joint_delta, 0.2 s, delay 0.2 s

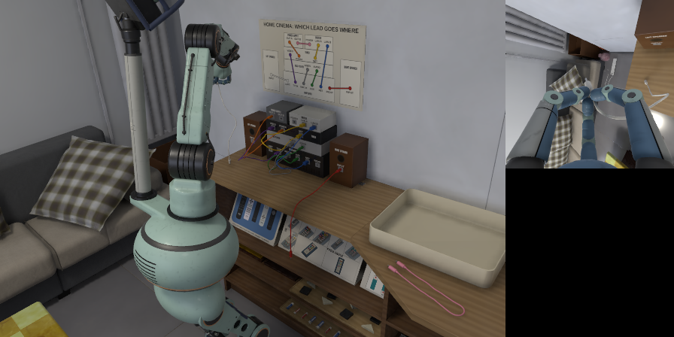R joints -35 19 86 36 34 128, 491 456 417, 28 66 -69, -36 -60 -72, 3, tips 0 -9 146, 8 5 137, -10 2 137. Torso joints 277. Base. Camera -712 -991 923, 61 65 -45, 70 -71 -7

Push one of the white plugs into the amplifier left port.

R464471692540281482498t500506497i490495493m511496493 B500500500
